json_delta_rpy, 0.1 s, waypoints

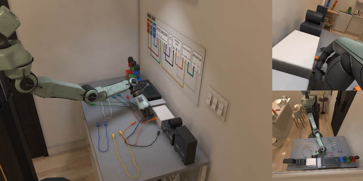R 762 256 831, 39 -10 -92, 16 -97 17, 0, tips 21 42 128, 27 67 131, 8 54 76, -13 52 68. Base. Camera 612 -1148 1894, 3 85 -52, 100 -4 -1

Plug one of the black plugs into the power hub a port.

{"arm": {"position": {"x": 3.2, "y": 1.7, "z": -0.3}, "rotation": {"roll": -0.2, "pitch": 0.3, "yaw": 0.5}, "grip": 0.01, "thumb": {"thumb_x": 2.6, "thumb_y": 9.6, "thumb_z": -4.2}, "index": {"index_x": -0.1, "index_y": -9.2, "index_z": -5.6}, "middle": {"middle_x": 0.0, "middle_y": -0.4, "middle_z": 0.2}, "ring": {"ring_x": 0.0, "ring_y": 0.1, "ring_z": 0.0}}, "base": {"forward": 0.9, "left": 0.0, "turn_left": 0.0}}
